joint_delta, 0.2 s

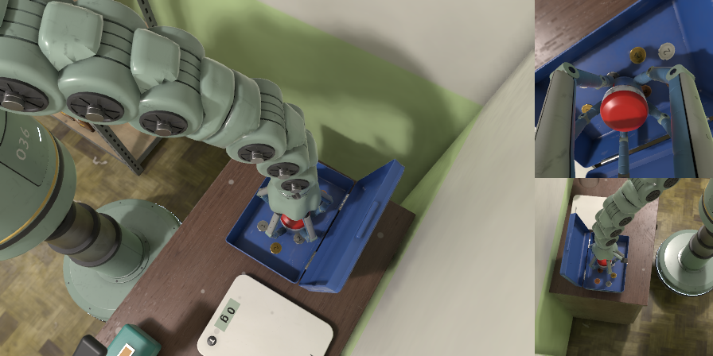R joints 32 32 -11 10 -3 14 29, 570 -157 27, 3 -1 -100, 80 -60 3, 56, tips 0 -34 191, 33 -11 191, 20 28 191, -20 27 190, -32 -10 190. Torso joints 347. Camera 494 -390 828, 4 39 -92, 98 -20 -4

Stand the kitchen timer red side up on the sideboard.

R501498499502503499499485t500516496i478507494m486481493r513482494l520507494
